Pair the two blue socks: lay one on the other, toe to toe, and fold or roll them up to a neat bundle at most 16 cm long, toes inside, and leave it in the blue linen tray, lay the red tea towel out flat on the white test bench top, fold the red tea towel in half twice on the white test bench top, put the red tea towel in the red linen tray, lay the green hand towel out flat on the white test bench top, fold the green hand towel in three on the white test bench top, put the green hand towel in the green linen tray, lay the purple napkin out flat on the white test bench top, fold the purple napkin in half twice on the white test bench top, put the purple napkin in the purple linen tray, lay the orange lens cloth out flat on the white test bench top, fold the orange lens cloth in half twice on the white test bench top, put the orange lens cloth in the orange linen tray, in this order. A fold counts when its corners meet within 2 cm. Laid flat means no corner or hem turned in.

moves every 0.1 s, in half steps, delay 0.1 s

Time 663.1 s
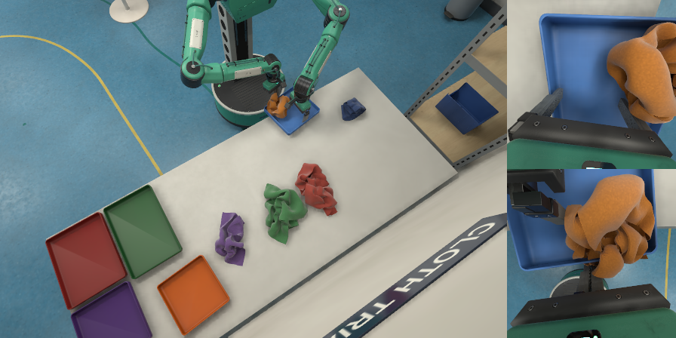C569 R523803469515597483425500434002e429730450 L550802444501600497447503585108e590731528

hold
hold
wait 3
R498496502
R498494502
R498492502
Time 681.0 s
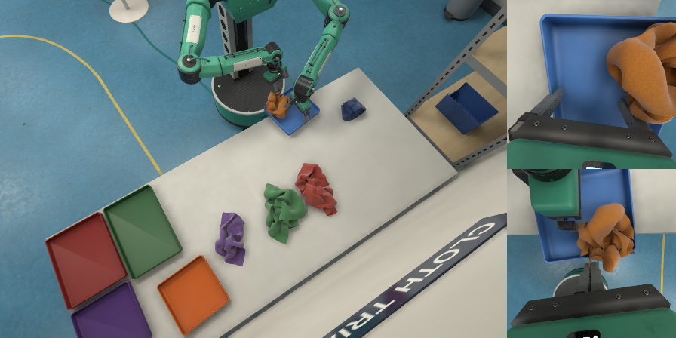C569 R524785468515597482425500434002e429721449 L551801444501600497447503585108e590731528

R498474506
hold
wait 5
R500478506
R500474506
R498472506
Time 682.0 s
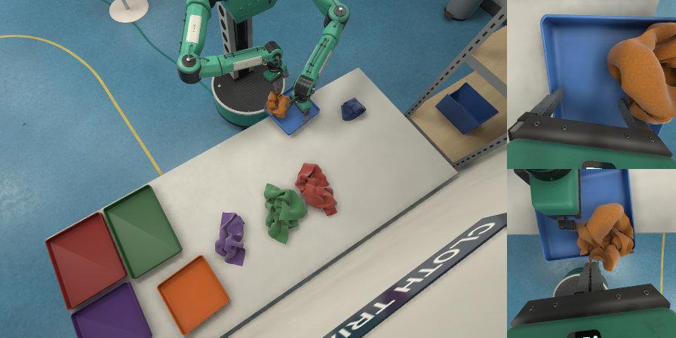C569 R524784469515597482425500434002e428721449 L550801444500600498447502585108e590731528

R498472506
hold
hold
hold
hold
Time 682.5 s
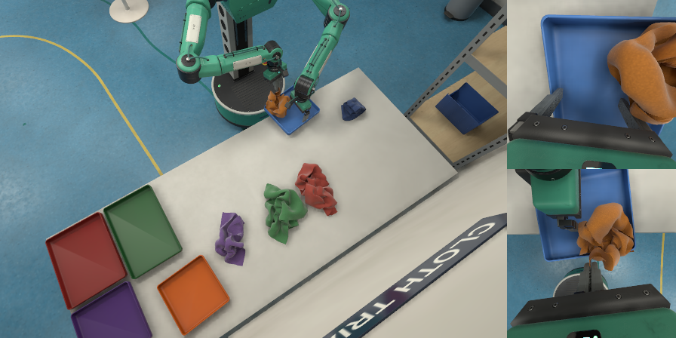C569 R524784469515597482425500434002e428720449 L550800444500600499447501585108e590730528

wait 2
R500476506
R498472506
R498470506
hold
R500474506
R500474506
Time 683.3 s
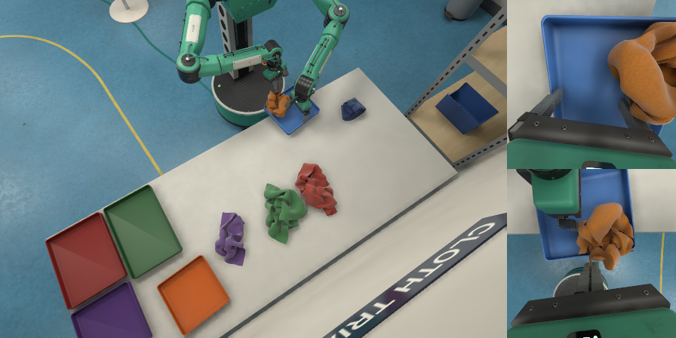C569 R524783469515597482425500434002e428720449 L550800444499600499448500585108e590730528

hold
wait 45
R498478508
R494484510
R490490514
R488494518
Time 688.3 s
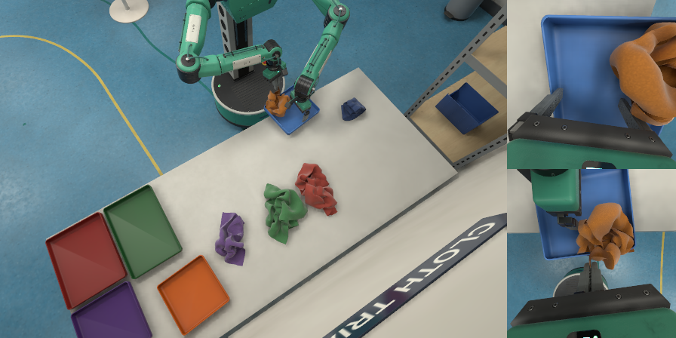C569 R523783470516597482425500434002e428720449 L550800444500600499448501585108e590730528

R490494518
R492490514
R494488512
hold
hold
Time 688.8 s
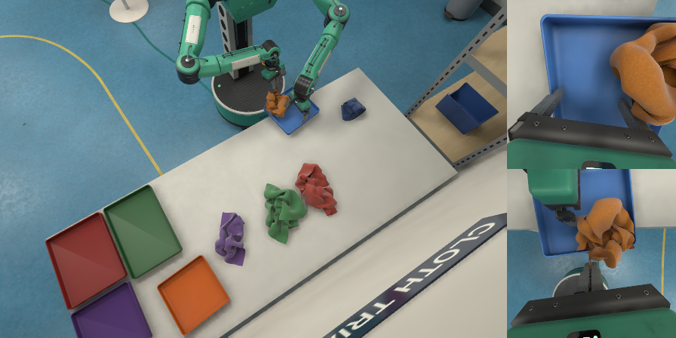C569 R522786472516597481425500434002e427722450 L550801445501600498448502585108e590731528

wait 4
R494486510
R492492512
R488498516
R486502518
R488502518
R490500516
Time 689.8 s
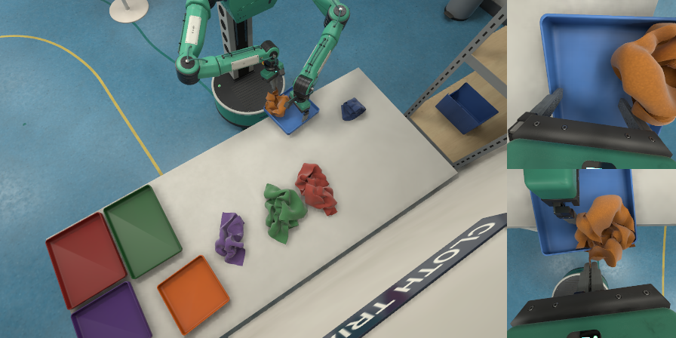C569 R521788473517597481425500434002e426724450 L550802445501600497448504585108e590731529

hold
hold
R494492510
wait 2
R492494512
R490500514
R488504516e498496500
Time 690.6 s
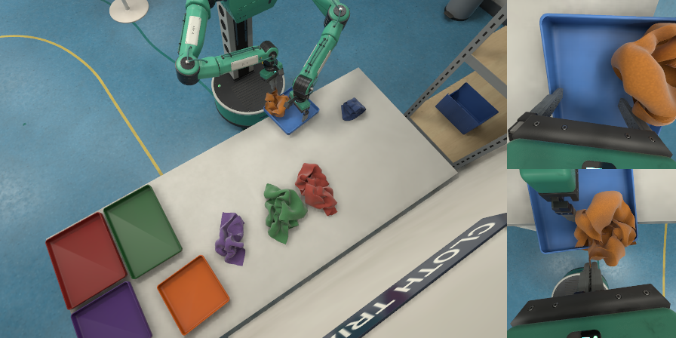C569 R520789474517597481425500434002e426724450 L550802445502600497448504585108e590731529

R486508518
R486510518
R488508516
hold
hold
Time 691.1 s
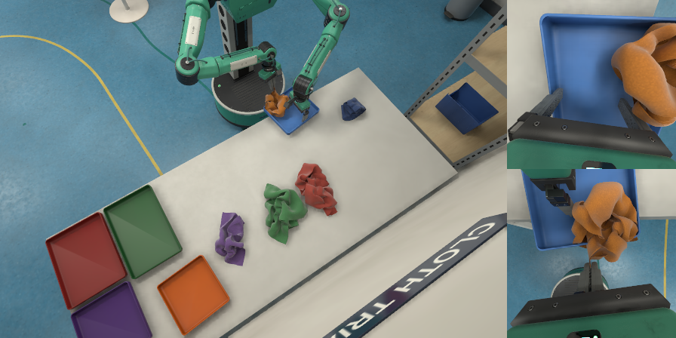C569 R519792476517596480425500434002e425725450 L550802445502600496448504585108e590731529

R492500512
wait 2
R490502514
R488508516
R486514516
R484516518
R484516518
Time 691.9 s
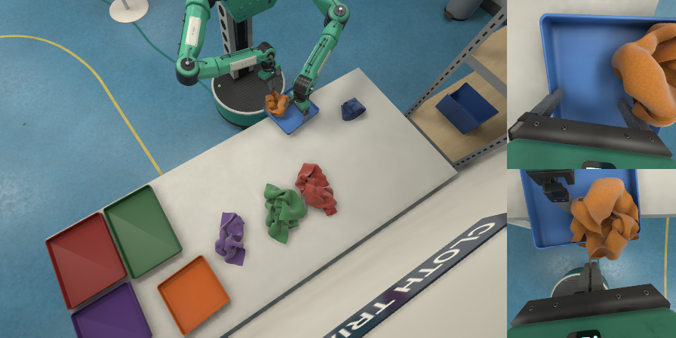C569 R518794476518596480425500434002e424726450 L550802445502600496448504585108e590731529

R486514518
hold
hold
hold
R490512516
R490518516
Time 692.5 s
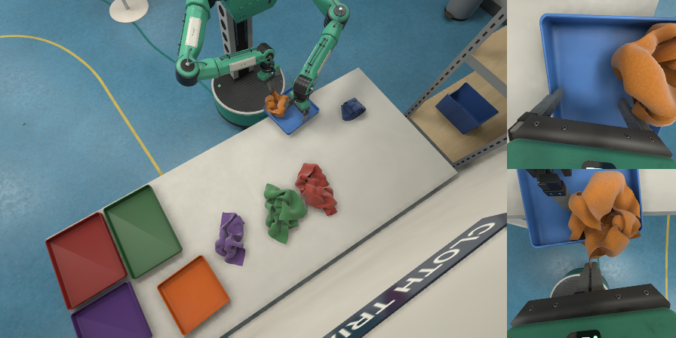C569 R518795477518596479425500434002e424727450 L550802445502600496448504585108e590731529

R492520518
R494520518
R492516516
hold
hold
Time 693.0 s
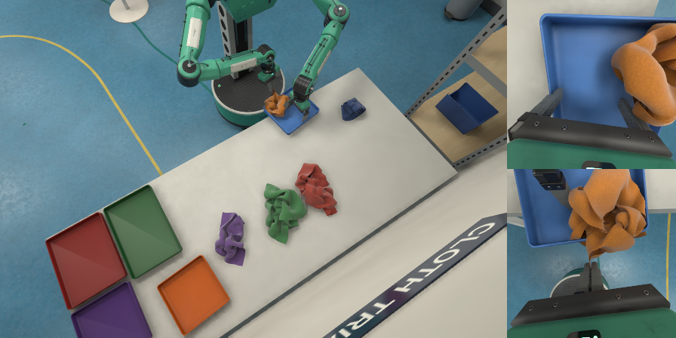C569 R518798477518596479425500434002e425729451 L550802445502600496448504585108e590731529

hold
R490506514
R490500514
R490496516
R490494516
R490494514
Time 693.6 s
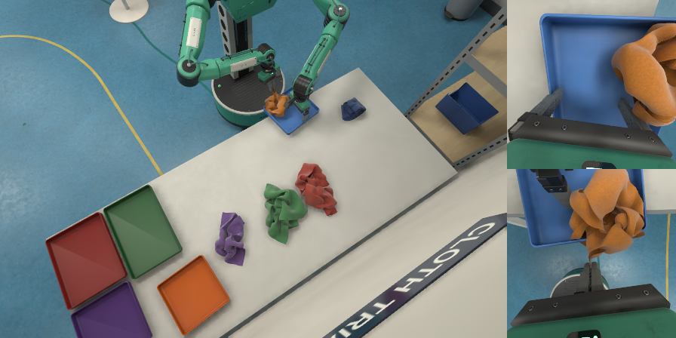C569 R518796477518596479425500434002e425728450 L550802445502600496448504585108e590731529

R488496514
hold
hold
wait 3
R490500514
R492496514
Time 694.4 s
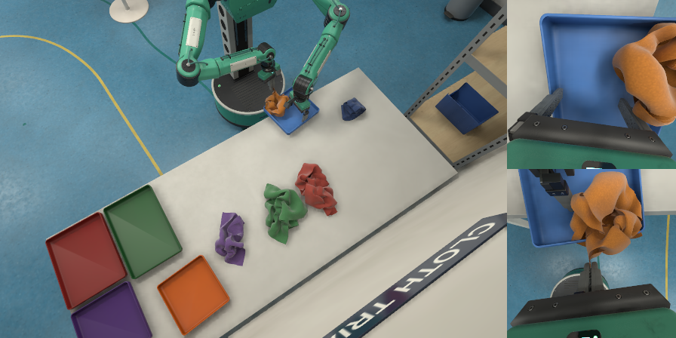C569 R518795477518596480425500434002e425727450 L550802445502600496448504585108e590731529

R492492512
R494488512
R494490510
R492492510
R492494512
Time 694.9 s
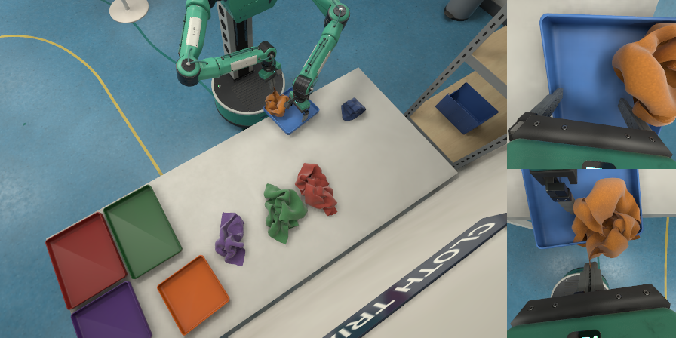C569 R519792477517596480425500434002e426726450 L550802445502600496448504585108e590731529

hold
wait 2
R492496512
R492492508
R494488506e502486498
R496486506
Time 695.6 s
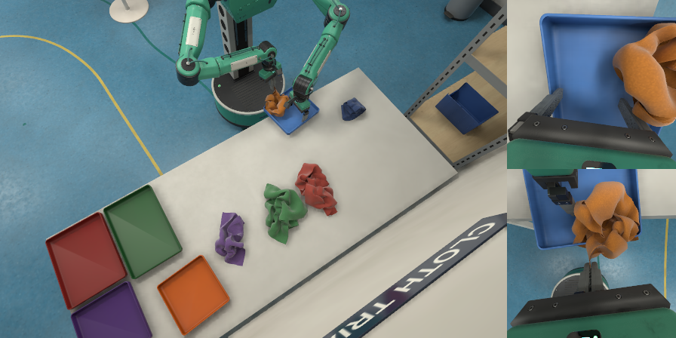C569 R519791476517596480425500434002e426725450 L550802445502600497448504585108e590731529

R496486506
R496488506
hold
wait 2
R494492510
R496488508
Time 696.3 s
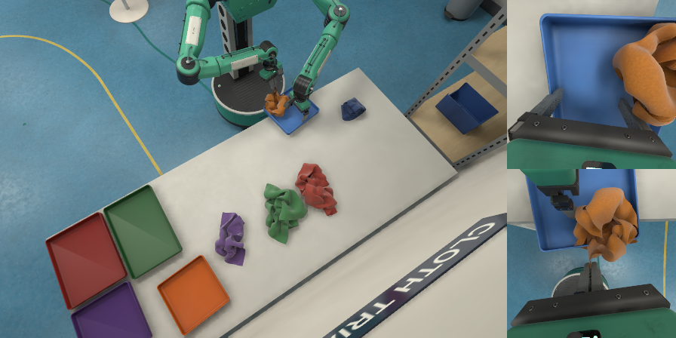C569 R520790475517597481425500434002e426724450 L550802445502600497448504585108e590731529

R500486504
R502484504
R500484504
R500486504
hold
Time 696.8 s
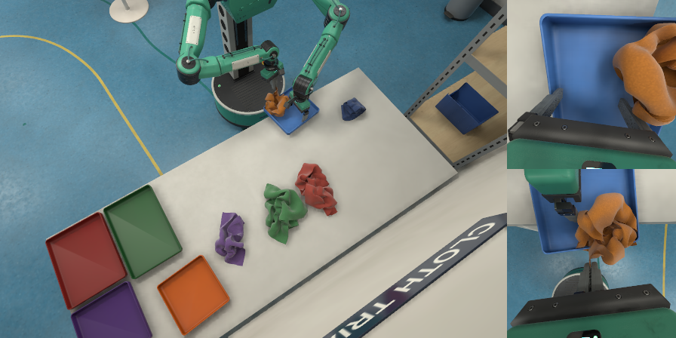C569 R521788474517597481425500434002e427723450 L550802445502600497448504585108e590731529

hold
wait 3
R498488506
R500486504
R504484502
R506482500
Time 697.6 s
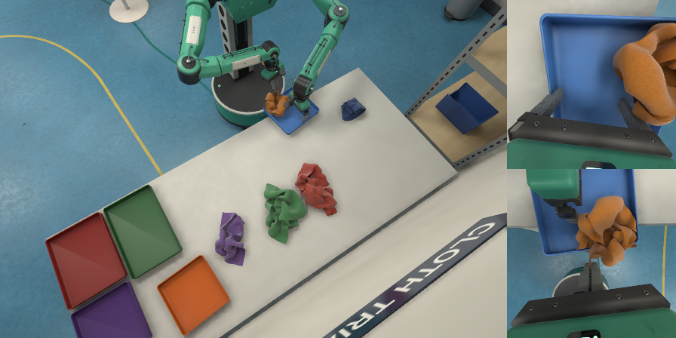C569 R522788473516597481425500434002e428723449 L550802445502600497448504585108e590731529

R504482498
R502484500
R502484502
hold
hold
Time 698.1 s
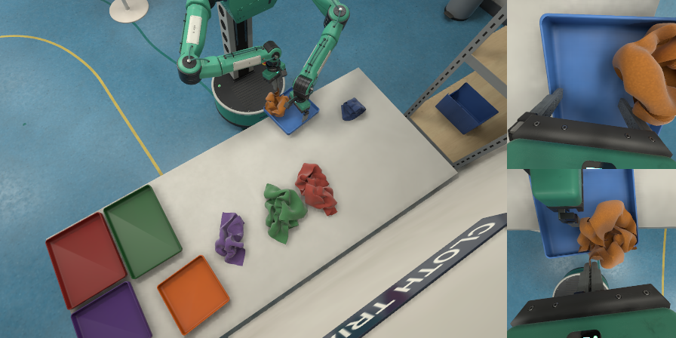C569 R523787472516597482425500434002e428722449 L550802444501600497447504585108e590731529

hold
L510530496
R498484504
R500480502 L510534498
R502478502
R502476502 L512536498
hold
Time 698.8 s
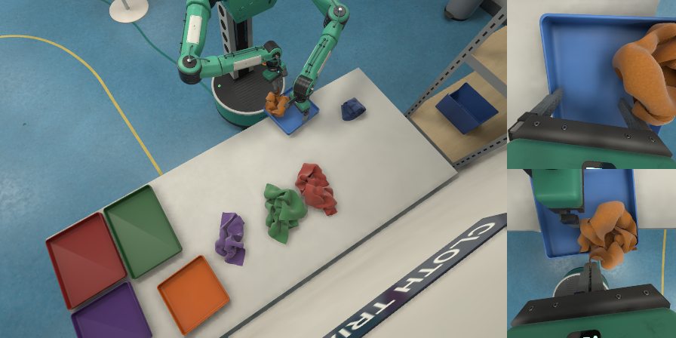C569 R524786471516597482425500434002e429722449 L550802444501600497447503585108e590731528

hold
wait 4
R500478504
R498474504
R498472504
R498472506
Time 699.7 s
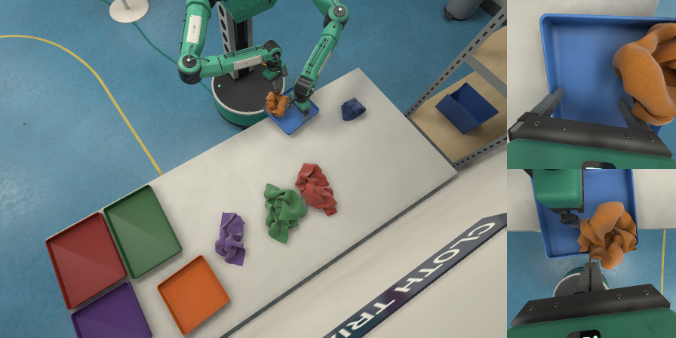C569 R523785471515597482425500434002e429722449 L550801444500600498447501585108e590731528

hold
hold
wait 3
R496478508
R494478512
R492478514
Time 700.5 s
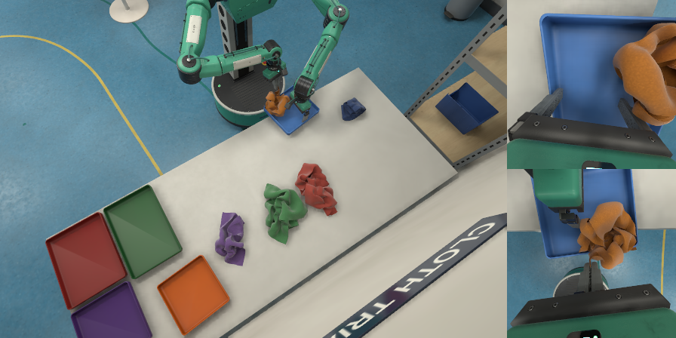C569 R523785472516597482425500434002e428721449 L550801444499600499447500585108e590731528

R490480516
L512540496
hold
hold
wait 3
R494480512
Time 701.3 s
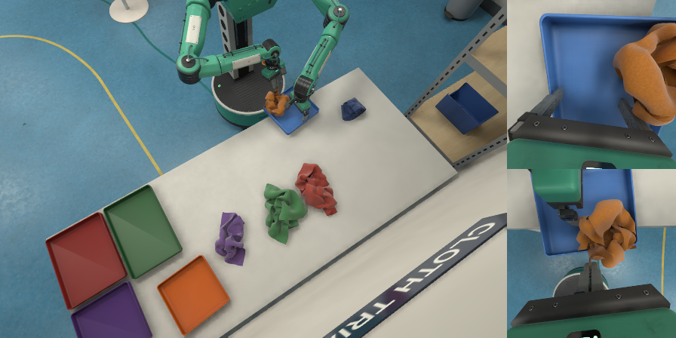C569 R522785473516597482425500434002e428722449 L550801445499600499448500585108e590731528

R490482516
R488484518
R490484518
R492484516
R492482514
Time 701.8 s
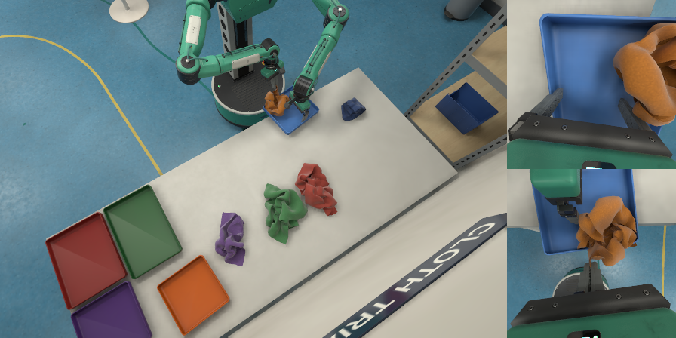C569 R521786474516597481425500434002e427722450 L549801445500600499448501585108e590731528

hold
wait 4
R492484516
R490486518
R488488518
R486490518
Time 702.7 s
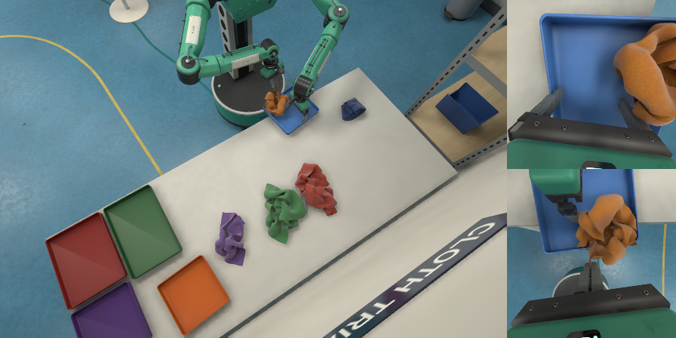C569 R521787474517597481425500434002e427723450 L549801445500600499448501585108e590731528

R488488518
hold
hold
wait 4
R490486518e498486498
R488490520
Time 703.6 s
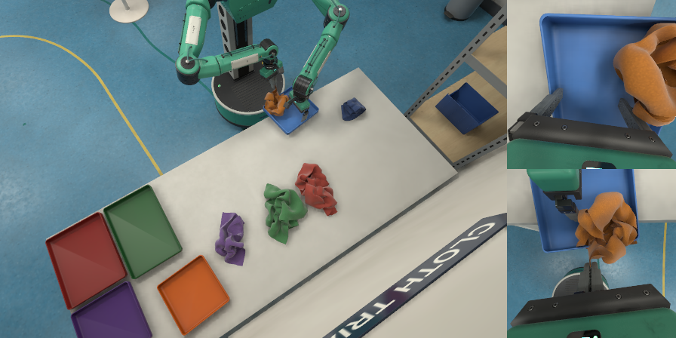C569 R520788475517597481425500434002e426723450 L549801445500600498448502585108e590731528

R486492520
R486494522
hold
R488488518
hold
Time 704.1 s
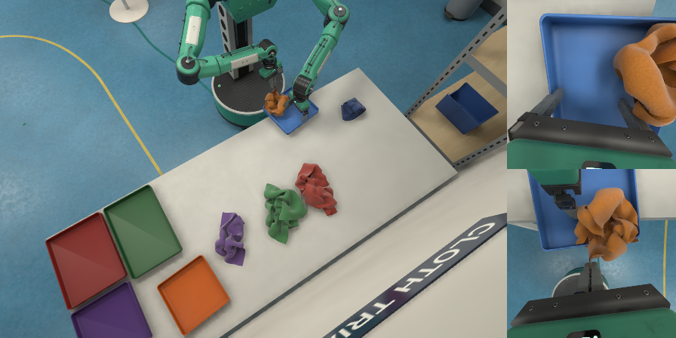C569 R519789476517596480425500434002e426724450 L549802445501600497448503585108e590731528

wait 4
R488490520
R486494522
R486496522
R486496522
R486494522
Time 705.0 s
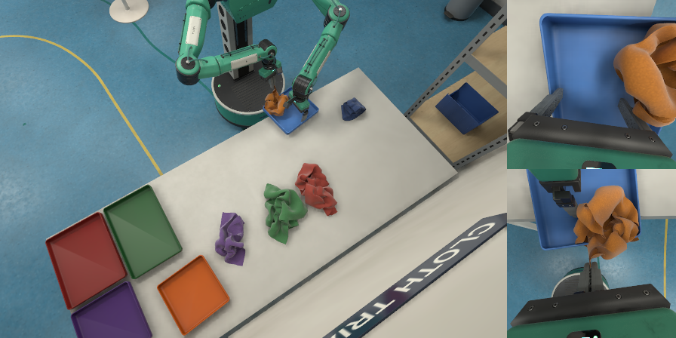C569 R519790477518596480425500434002e426725450 L549802445501600497448503585108e590731528

hold
hold
hold
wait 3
R488494518
R486498520
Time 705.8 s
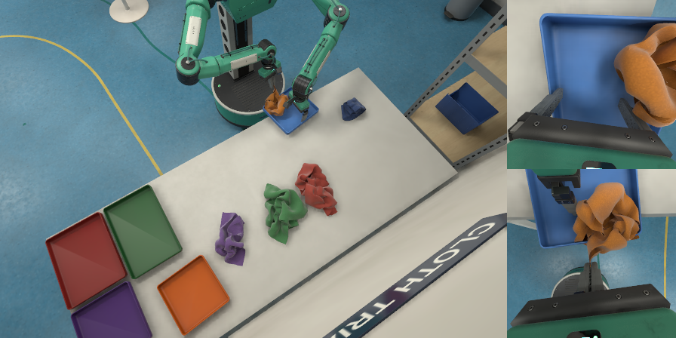C569 R519791478517596480425500434002e426725450 L549802445501600497448503585108e590731528

R484500522
R484500522
R486498522
hold
hold
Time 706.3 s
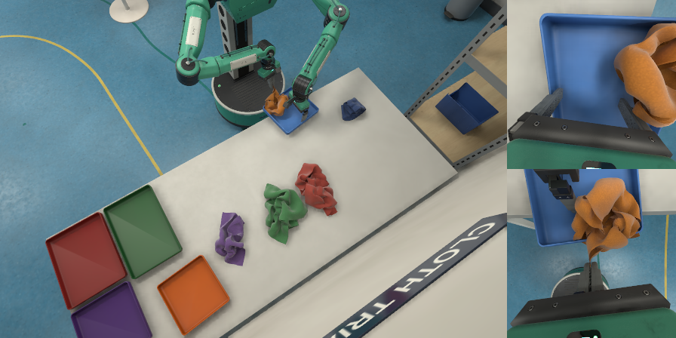C569 R518792478518596480425500434002e426726450 L549802445501600497448503585108e590731528

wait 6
R488494518
R492494512502500502500
R498492504498500498500 L518532492492498494500
R506494494494500494500 L518530492
R512496482490500492500 L518528492494498494500
R518498474488500490500 L518526492494498496500
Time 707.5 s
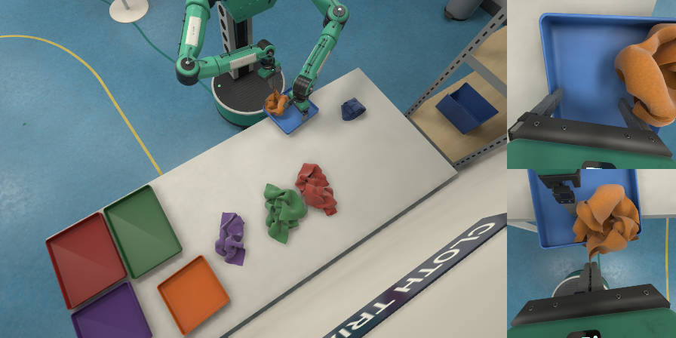C569 R519791477521595477425500434002e425726450 L549802445501600498448503585108e590731528

R520500472486500488500 L510522496494498496500
R518502470482500484500e492506502 L510522496494500496500
R516504468478500480500e486508504 L508520498
R514502468474500480500 L508520498494500496500
R514502470474500480500
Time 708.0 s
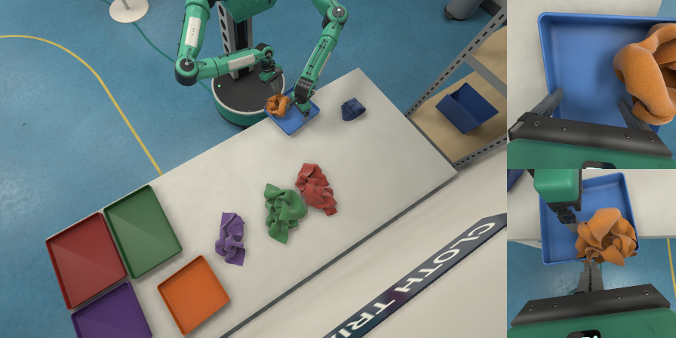C569 R524791468535585461425500434002e423728451 L550802444500600499447500585108e588731528

R512502476480500482500
R508500482486500486500 L506518500
R506498490492500492500
hold
hold
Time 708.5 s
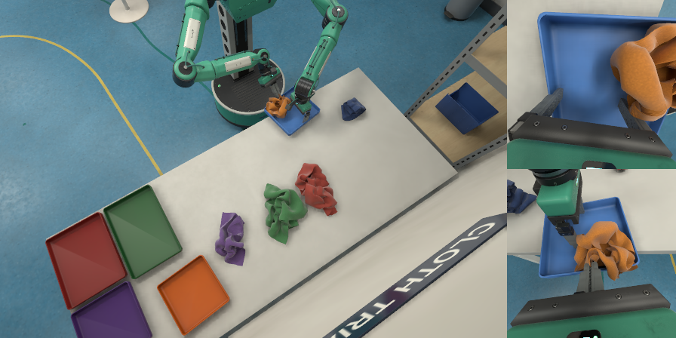C569 R526792463544575451425500433002e420732452 L551802444500600500446500584108e588732528

hold
R504496498498500498500
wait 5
R502498502500500500500
hold
R502498500
hold
R502498502
hold
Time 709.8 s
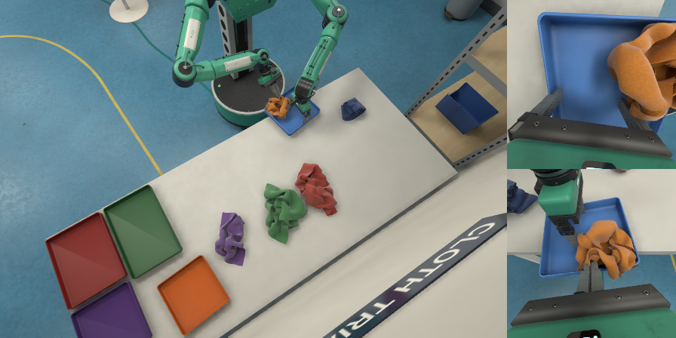C569 R526792464544575451426500433002e420732452 L551802444500600499446500584108e588731528

hold
hold
R502500500500500500514
R502498498500500500512
R502496498498502500511
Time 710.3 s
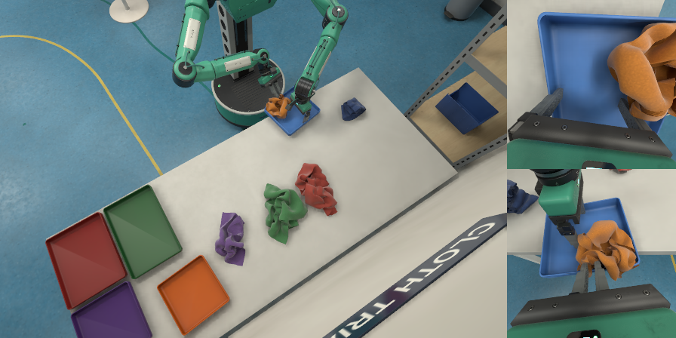C569 R526792463545575451426500433014e420732452 L551802444500600499446500584108e588731528

R502494500
R500496504500500500511
R494494510498500496500
R488492518492500492508
R478490528484500488500
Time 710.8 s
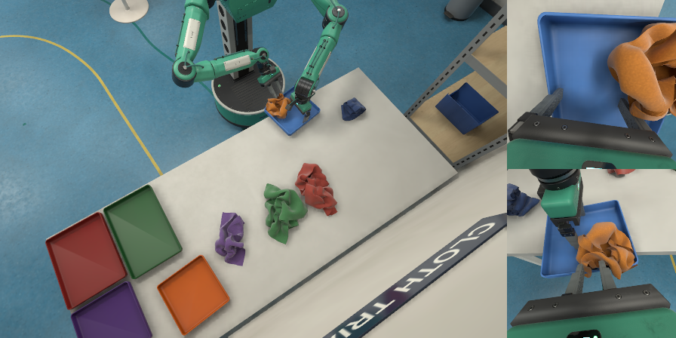C569 R525790464546573449425500434037e419732452 L551802444500600500446500584108e588731528

R470486536478500482506
R470492538476500478500e476534514
R474504534476500478505e482540516
R480516528474500478500e484548518
R482524524474500478505e486552522
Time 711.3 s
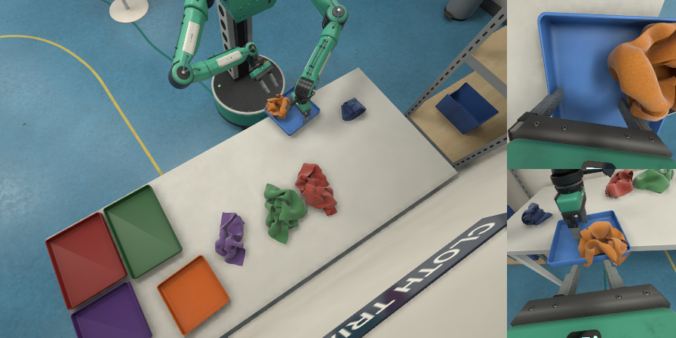C569 R518789473557552436425500434048e414740455 L551802444500600499446500584108e588731528

R484528520474500478500e488552522
R484528520476500478503e492550522
R490528514476500478500
R498528506474500478504
R504530498474500478500
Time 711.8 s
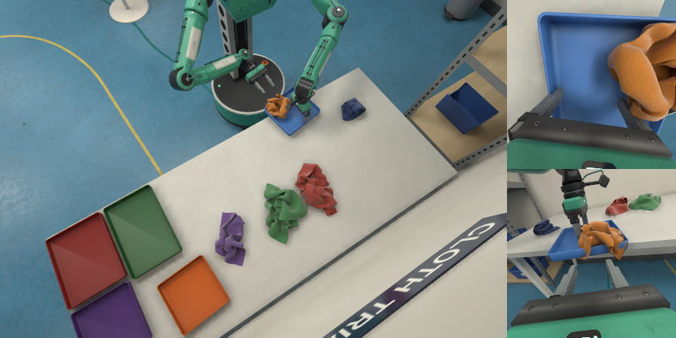C569 R514797477564524427425500434060e411753461 L551802444500600499446500584108e588732528

R510532492476500478503e518534514
R512532488476500478500e524532512
R514532488474500480500e528534512
R512528490478500482500
R510520492484500486500
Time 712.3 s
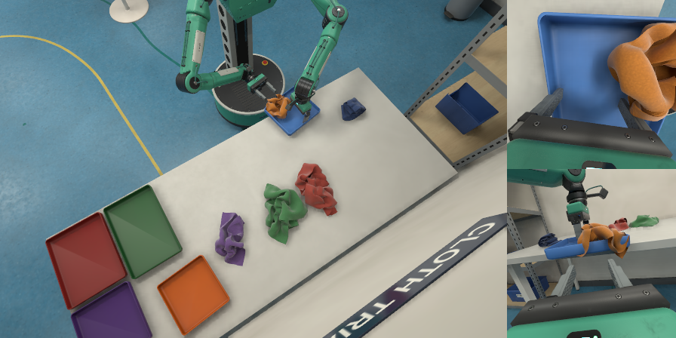C569 R517806475566494425425500434063e416764465 L551802444500600499446500584108e588731528

R506512496492500492500
R502502498496500498504
hold
R500500502
R500500502502500500497
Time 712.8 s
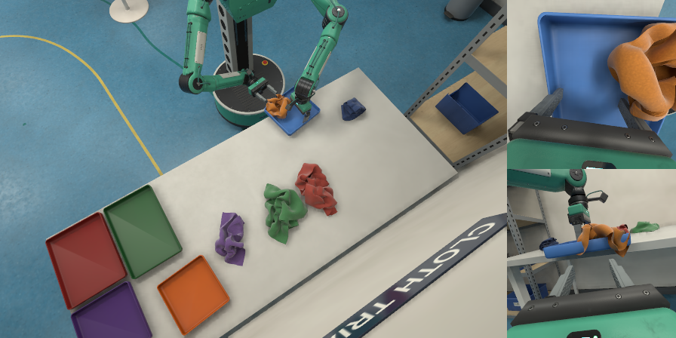C569 R517808474566486426425499434067e418767467 L551802444500600499446500584108e588731528

hold
R502498500500500500500
hold
hold
R506500500500500500497
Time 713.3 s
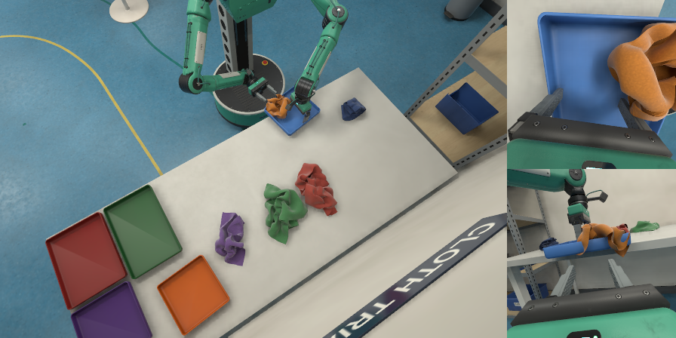C569 R517808474566486426425500434064e418767467 L551802444500600499446500584108e588731528

R514500498500502500491
R522498496498502500500
R528498496498502500493
R530496496
R530496494500502498500e528504498
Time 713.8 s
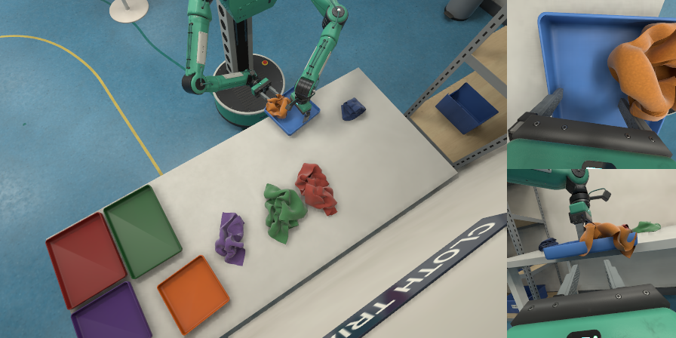C569 R522808472565485425424500435048e422768467 L551802444500600499446500584108e588731528

R528496490e528500496
R528496486498502500497
R526494484
R522494484
R518496484
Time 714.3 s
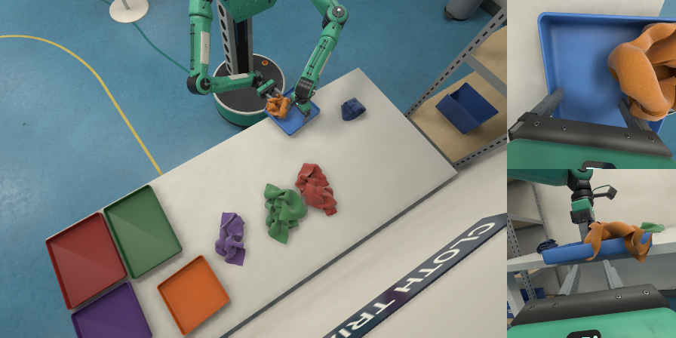C569 R530806468563484424423500436045e428769466 L551802444500600499446500584108e588731528

R514498490
R508498496
hold
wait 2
R500498502
R500496502
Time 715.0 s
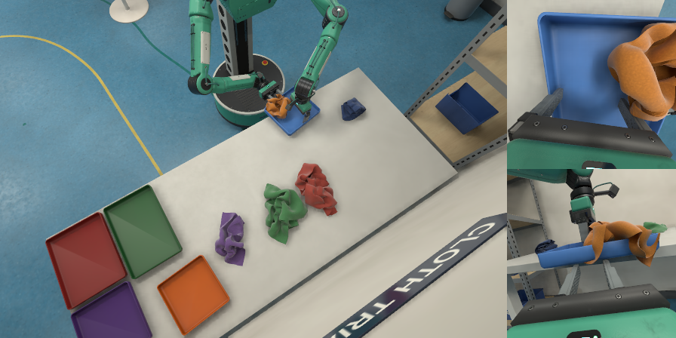C569 R532806467564484424423500436045e429768466 L551802444500600499446500584108e588731528

hold
R502496500
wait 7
R502496502
hold
R502494502
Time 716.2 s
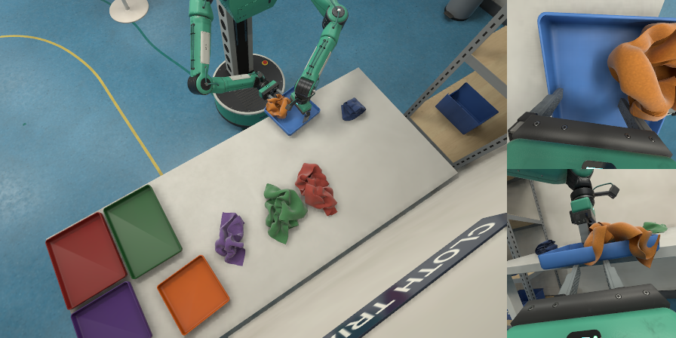C569 R532806467564485424423500436045e429768466 L551802444500600500446500584108e588731528

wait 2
R502494500498500500490
R502494502498500500482
R502494500
R500494500498500498492
hold
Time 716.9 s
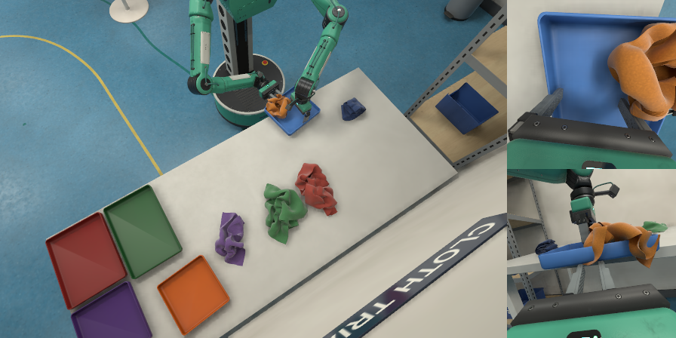C569 R532806467564485424423500436019e428768466 L551802444500600500446500584108e589731528

R502496502498500500491
hold
R500496500498500498497
R500496500
R502496502498500500495
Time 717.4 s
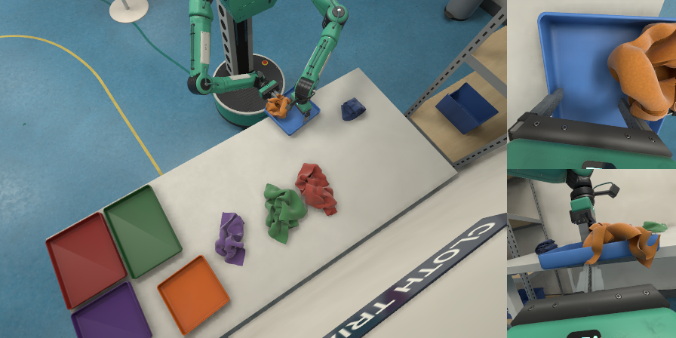C569 R532806467564485424424500436003e428768466 L551802444500600500446500584108e589731528

R502496502
R500494500
R500494502e506494496
R502494502
hold
